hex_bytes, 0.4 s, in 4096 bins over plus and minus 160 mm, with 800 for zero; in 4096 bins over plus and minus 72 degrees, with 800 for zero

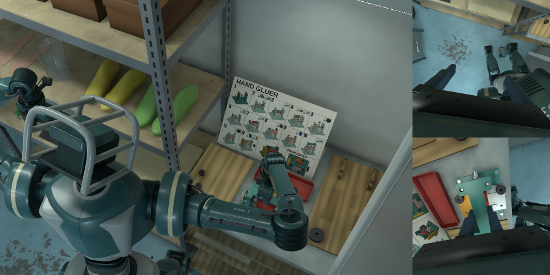R 186 1274 734, 1 100 0, -48 1 -88, 27. L -512 989 814, 0 100 0, 88 0 -47, 110. Base. Camera 1421, -2 79 62, 100 2 0

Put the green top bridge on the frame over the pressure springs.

7FF80183B800800800FD0800800800800800800000800800800
